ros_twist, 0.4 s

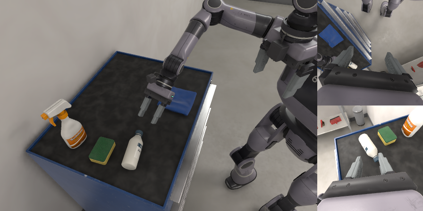R 621 -251 989, 66 38 -65, 54 -84 7, 48. L 338 -49 1228, 0 0 -100, 0 100 0, 94. Camera 756 214 1595, -24 -62 -75, -92 39 -3

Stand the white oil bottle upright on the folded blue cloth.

right_twist: {linear: {x: 0.099, y: 0.036, z: -0.078}, angular: {x: -0.30, y: 0.08, z: 0.71}}
right_gripper: {position: 0.076}
left_twist: {linear: {x: 0.000, y: 0.000, z: 0.000}, angular: {x: 0.00, y: 0.00, z: 0.00}}
left_gripper: {position: 0.094}
